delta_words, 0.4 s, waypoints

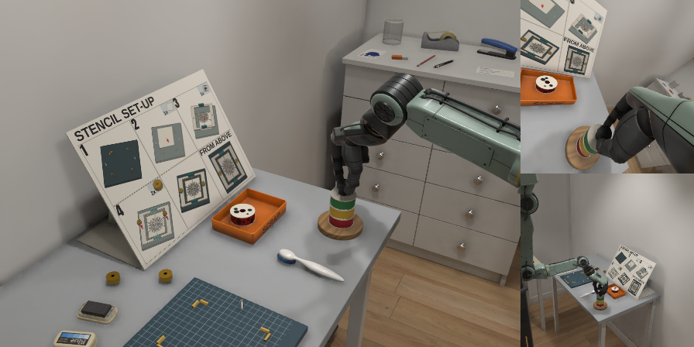R 177 542 898, 0 100 0, -26 0 97, 13, tips 19 34 148, 20 78 150, 8 54 75, -14 52 68. Camera 658, 0 50 86, 100 0 0

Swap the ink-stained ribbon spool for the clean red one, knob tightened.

R left 1 down 1 near 2 cw 27 tipright 1 close 13t504517495i503480494m500499501r500500500
